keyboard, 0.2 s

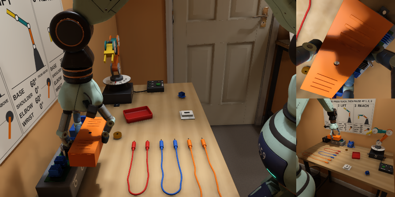R -170 310 450, -9 100 0, -100 -9 2, 56, tips 0 -46 147, 23 20 144, -23 20 144. Base. Camera 433, -3 43 90, 100 6 0

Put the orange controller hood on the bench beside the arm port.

> d15 f26 x15
